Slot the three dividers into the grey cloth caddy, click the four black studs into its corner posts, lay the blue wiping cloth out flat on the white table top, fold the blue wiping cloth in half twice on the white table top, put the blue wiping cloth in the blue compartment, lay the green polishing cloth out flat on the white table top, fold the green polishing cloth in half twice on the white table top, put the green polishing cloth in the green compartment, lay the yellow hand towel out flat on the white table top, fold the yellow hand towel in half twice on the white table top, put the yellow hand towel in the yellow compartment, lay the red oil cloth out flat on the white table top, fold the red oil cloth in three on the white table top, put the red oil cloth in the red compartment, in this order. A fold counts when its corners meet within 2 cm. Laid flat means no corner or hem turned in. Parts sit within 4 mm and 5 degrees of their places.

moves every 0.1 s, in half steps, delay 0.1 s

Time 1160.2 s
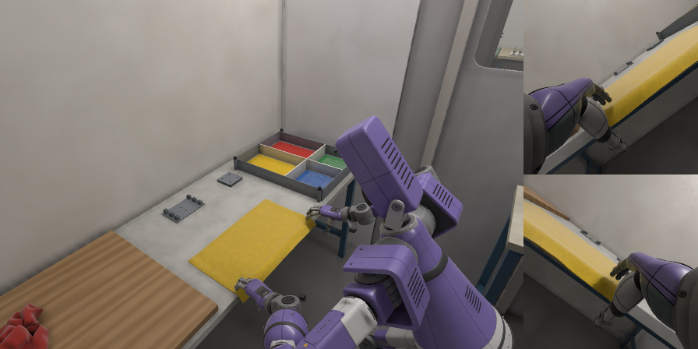C532 R556740528453585525426447541086t515496625i521597626m504598625r487598622e663684529 L485740433463585537560553440085t515503625i521404626m504401626r488402622e511679332

R497512505517500531500t500501500m500496500r500497500 L495514503526500525500t500493501i500505501m500503500r500504500
R497512503517500531500t500502500i500498500m500499500r500497500 L495510505526500525500t500498500i500503500m500504500r500502500
R496512501517500529500t500507500i500495500m500497500r500496500 L497512503524500523500t500499499i500503500m500505500r500504500
R494510501517500529500t500502500i500498500m500496500 L497510505524500523500t500501499i500502499m500505500r500504500
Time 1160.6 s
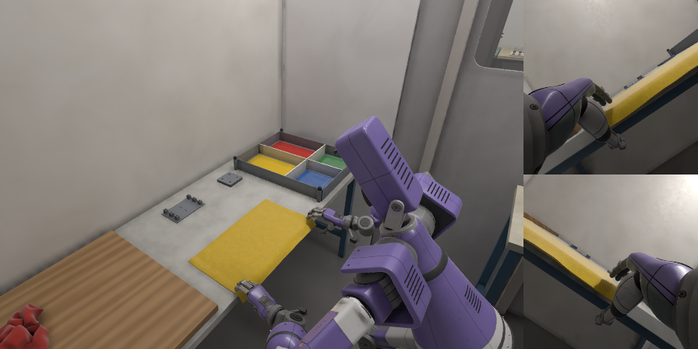C532 R555742529436568535440427532080t515499625i521593626m504594625r487595622e662691527 L484742434449568552548573452077t515498626i521407626m504404625r488405622e510685336

R494510501517500529500t500503499i500496500m500495500r500495500e479540490 L497510507524500523500t500499499i500503499m500505500
R494510501515500529500t500499500i500499500m500499500 L497510505524500523500t500496500i500503500m500504500r499504500
R491508504514500528500t500506500i500496500m500499500r500496500 L493510506521500522500t500496500i500503500m500504500r499504500
R487510507511500522500t500503500i500498500m500497500r500498500 L488508511516500517500t500498500m500501500
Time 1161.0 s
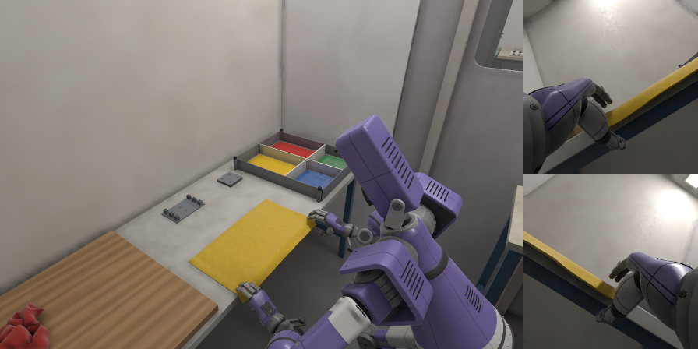C532 R553743530423548542458412523071t515504624i521589625m504591625r487590622e659700525 L483744436438548563534588466073t515498624i521410625m504410625r488409622e509694342

R484504510507500515500t500506500i500497500m500498500 L485502514510500510500t500492500i500506500m500502500
R484500510t500499500i501500500 L486500511505500505500t500498500i500501500m500501500
R490498508t500499500m500499500 L489498507
R495498505 L495498503
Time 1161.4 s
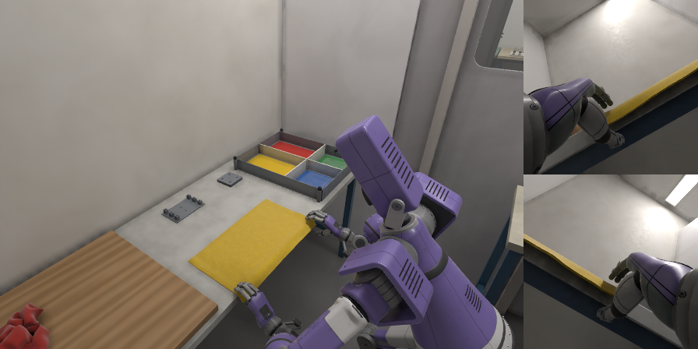C532 R550744532418536544468407517065t515508625i521587625m504589625r487588622e655706523 L480744438435536567526593474063t515492625i521415625m504412625r487412622e508699347

hold
Li500499500
hold
Ri500499500r500499500 L498500500t500499500i500501500r500501500
R500498500t500506500i499497500m500498500 L497498503t500494500i500504500m500502500
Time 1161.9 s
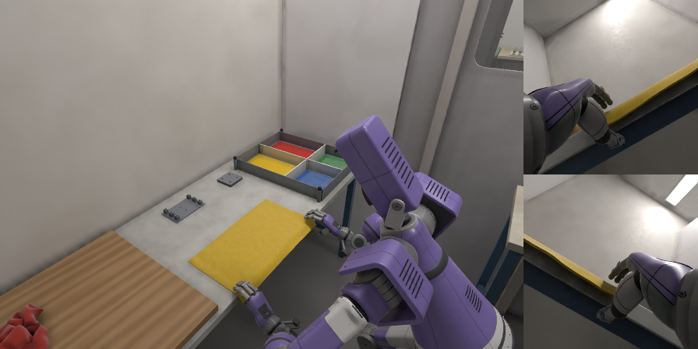C532 R549744532418536544468407518066t515506625i521587625m504588625r487588622e654706523 L479744438435536567525593474066t515494625i521413625m504413625r487412622e508699347

R500494500t500503500i500496500m500496500r500496500 L497496503t500497500m500504500r500503500
R500490500t500504500i500495500m500495500r500495500 L500492500t500496500i500505500m500505500r500504500
R504488499t500506500i500492500m500492500r500491500 L503490497t500493500i500508500m500508500r500508500
R505488497t500511500i500488500m500488500r500488500 L507490494t500489500i500512500m500512500r500512500
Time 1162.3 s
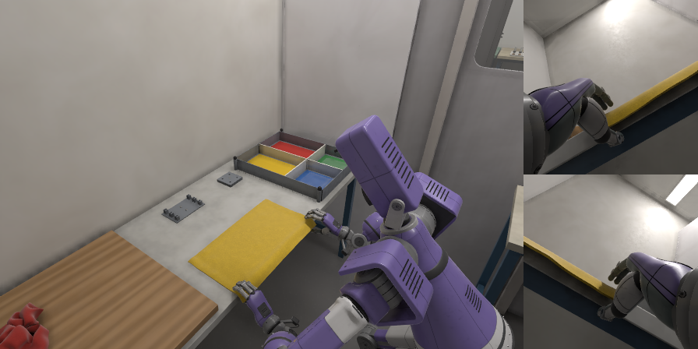C532 R549742532418536544468407518058t515510625i521582625m504584625r487583622e655706524 L479743439435536567525593474057t515489625i521418625m504417625r487416622e508698347

R507488496t500510500i500488500m500488500r500488500 L507488492t500489500i500512500m500512500r500512500
R509488496t500510500i500488500m500488500r500488500 L507488492t500490500i500512500m500512500r500513500
R507490496t500503500i500494500m500495500r500495500 L505490495t500497500i500505500m500505500r500506500
R505492497t500504500i500494500m500495500r500494500 L503494497t500497500i500505500m500505500r500506499
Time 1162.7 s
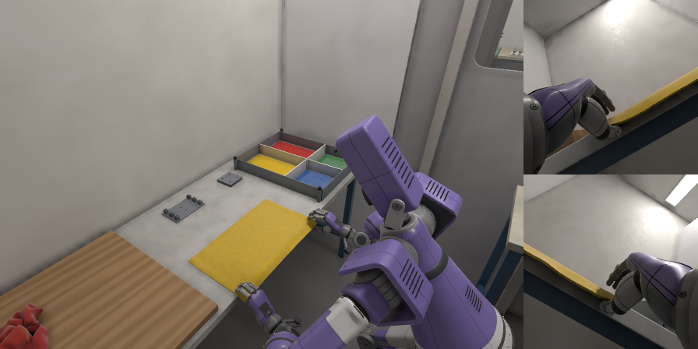C532 R551740531418537544468407518031t515522625i521568626m504569625r487568622e657703524 L480740437435536567526593474029t515477625i521433625m504432626r487431622e508696344

R504494499t500504500i500494500m500495500r500494500 L503496497t500496500i500505500m500505500r500506499
Rt500505500 Lt500495500i500505500m500505500
Rt500506500i500494500m500495500r500494500 Lt500494500i500506500m500506500r500505500
Rt500506500i500494500m500495500r500494500 Lt500494500i500506500m500506500r500504500
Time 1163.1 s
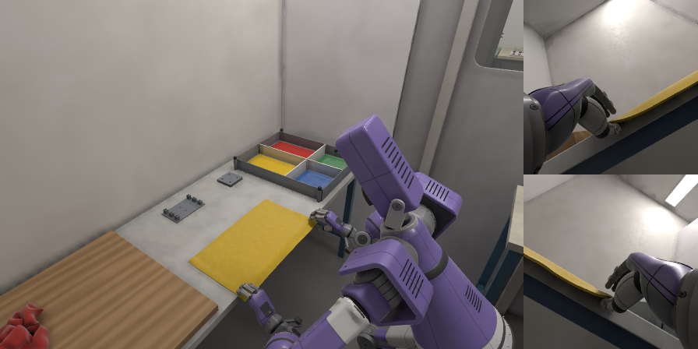C532 R551739531418537544468407518021t515527625i521561626m504564625r487562622e657702524 L481739437435536567525593474020t515473625i521438626m504437626r487437621e508696344

Rt500506500i500494500m500495500r500494500 Lt500495500i500506500m500506500r500504500
Rt500506500i500494500m500495500r500494500 L500498502t500494500i500506500m500506500r500505500
R498498500t500506500i500494500m500495500r500494500 L500496502t500494500i500506500m500506500r500504500
R498496498t500506500i500493499m500495500r500494500 L500496500t500494500i500506500m500506500r500505500
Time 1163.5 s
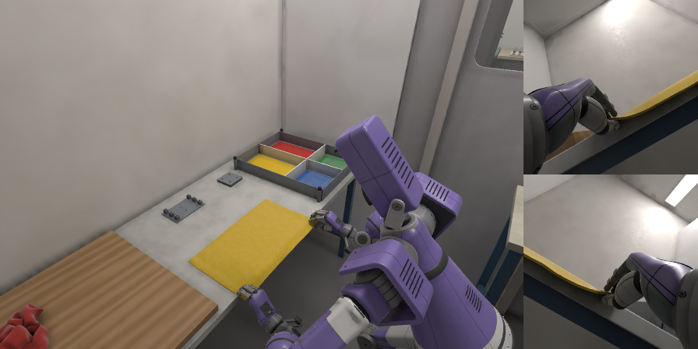C532 R551739531418536544468407518007t515534625i521554626m504558626r487555622e657702524 L481739437435536567525593474006t515466625i521445626m504444626r487443621e508696344

Rt500506499i500493498m500495499r500494500 L500496500t500494500i500507499m500506500r500505500
Rt500507499m500494500r500495499 Lt500493499i500507498m500507499r500505500
Rt500505499i499497499 Li500504499m500503499r500506500
Rt500504499m500494499 Lt500487496i499509497m500505497r501505500
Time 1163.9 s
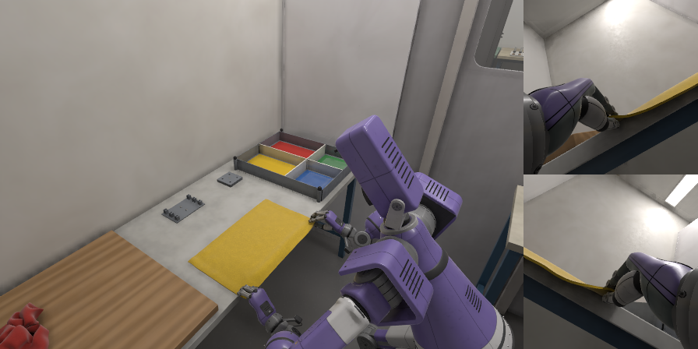C532 R551738531418536544468407518001t515536626i522552626m504553626r487548622e657702524 L481738437435536567525593474002t516465626i522448626m504448627r487449621e508695343

Rt500509497i499495498m500497498 Lt501480493i498512495m501507495
Rt501516495i499491497m500495497 Lt501476491i498514494m501509495
Rt502522492i499488495m501494496
Rt502523492i499487495
Lt502478492
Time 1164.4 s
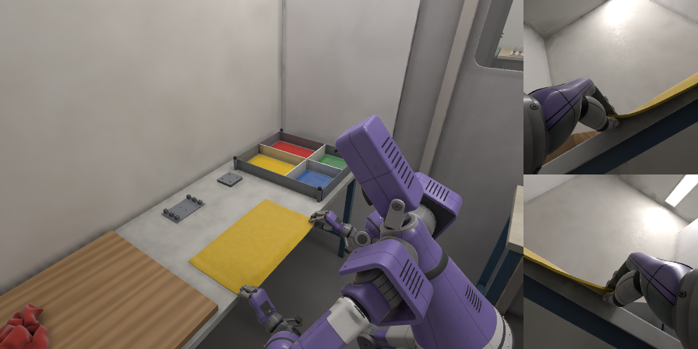C532 R551738531418536544468407517000t515537625i521551626m504553626r487547621e657702524 L481738437435536567525593474000t515462625i520448626m504448627r488453621e508695343

hold
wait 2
R497492503499500496500 L495492503497500497500
R493482506496500493500 L491482504494500493500
R488472511494500491500 L487470507492498492500
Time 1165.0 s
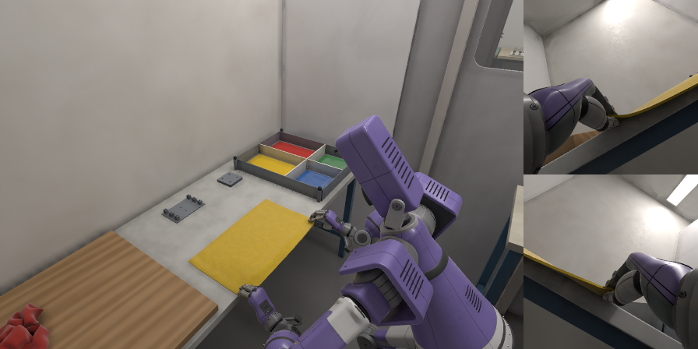C532 R551737531419538544466408518000t515538625i523552626m505553626r487547621e658702525 L480737438435538566527592473000t515462625i520448626m504448627r488453621e508695343

R483462514493500487500m500493497 L482462512490498490500
R478456519489500480500 L475458518484500485500
R472454523487500476500 L468456523479500480500
R467452526486500472500 L463452529479500478500
